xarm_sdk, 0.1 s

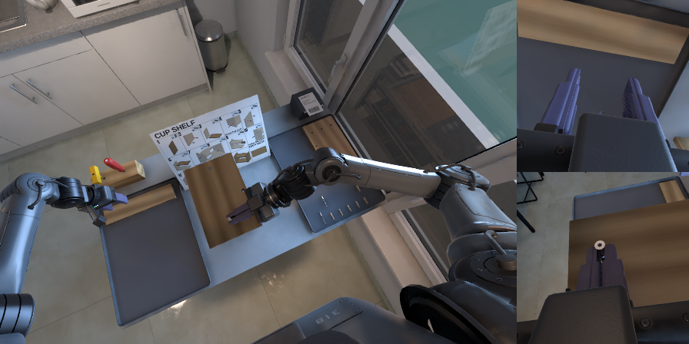R 310 9 343, -1 89 -46, 100 0 0, 6. L 558 384 171, 4 -6 -100, 1 -100 6, 47. Base. Camera 209 -21 965, 30 -13 -94, -40 -92 0
right.set_servo_cartesian([309.9, 9.1, 342.5, -179.5, -62.7, 89.8])
right.set_gripper_position(51)
left.set_servo_cartesian([557.5, 383.9, 171.3, 176.4, -2.5, 0.6])
left.set_gripper_position(428)
base.move(0.0, 0.0, 0.0)

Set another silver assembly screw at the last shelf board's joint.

right.set_servo_cartesian([309.5, 8.2, 339.6, -179.7, -62.5, 89.9])
right.set_gripper_position(44)
left.set_servo_cartesian([557.5, 383.7, 171.2, 176.3, -2.5, 0.6])
base.move(0.1, 0.1, 0.0)
